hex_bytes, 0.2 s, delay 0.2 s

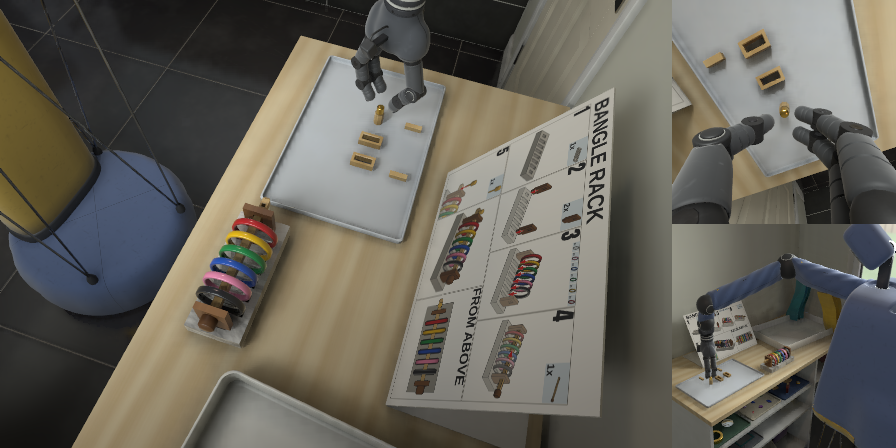R 124 605 622, 0 100 0, -70 0 72, 25, tips 0 -24 177, 15 23 178, -15 23 178. Base. Camera 678, 5 86 50, 100 -6 0

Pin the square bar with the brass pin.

7FF7FE850800800800D62800800800800800800800800800800800800
